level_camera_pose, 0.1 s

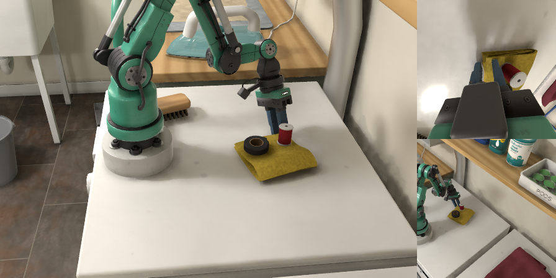R 161 554 830, 22 92 -32, 52 -39 -76, 19. Camera 1428, 1 57 82, 100 -1 0
R540638458522592468552461424019

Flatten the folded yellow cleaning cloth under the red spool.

R541638457522592468552461424015
